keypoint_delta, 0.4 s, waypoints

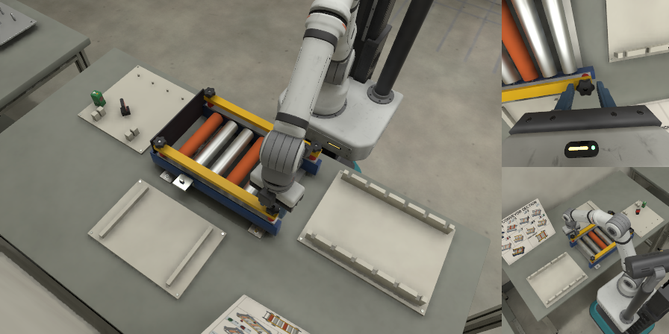R 70 771 391, 0 100 0, 79 0 -62, 43. Base. Camera 1722, 2 84 55, 100 -2 0

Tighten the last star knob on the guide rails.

R500499501518501487484501513 B500500500
